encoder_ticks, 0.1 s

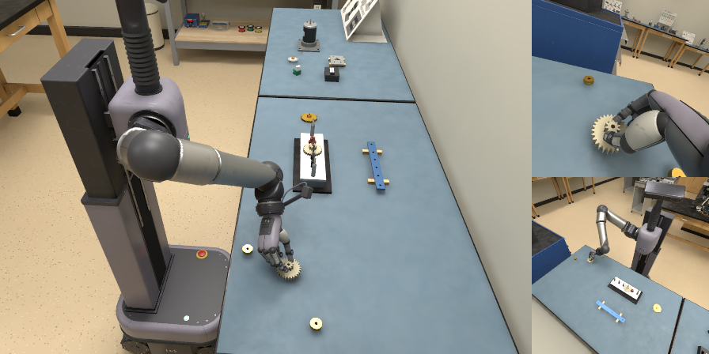R joints 151 49 13 128 72 86 5, 425 -341 35, 47 -21 -86, -40 -92 0, 7, tips 12 24 104, 13 52 105, 5 37 57, -8 34 51. Torso joints 676. Base. Camera 414 -879 770, -5 75 -66, 100 8 0
3763,2602,2200,3499,2873,3022,2102,7,12,24,104,13,52,105,5,37,57,-8,34,51,676,0,0,2048

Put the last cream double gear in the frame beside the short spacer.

3794,2570,2253,3504,2943,3051,2078,0,14,38,100,15,39,101,5,37,54,-8,34,49,676,0,0,2048
